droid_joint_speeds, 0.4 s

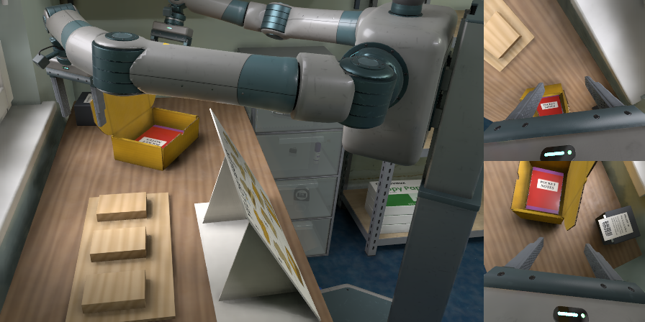R joints 80 21 -59 42 86 -93 -77, 814 -200 933, 1 41 -91, 100 9 5, 100. L joints 96 27 -95 62 -80 83 -51, 783 211 955, 6 -14 -99, 99 9 5, 100. Torso joints 660. Base. Camera -84 1063 1492, 37 -78 -50, -90 -44 3

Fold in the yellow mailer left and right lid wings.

[-0.01, 0.00, 0.00, 0.04, 0.00, 0.01, 0.05, 0.22, 0.00, -0.02, 0.00, 0.01, 0.00, 0.00, 0.01, 0.22, 0.000, 0.000, 0.000, 0.000]
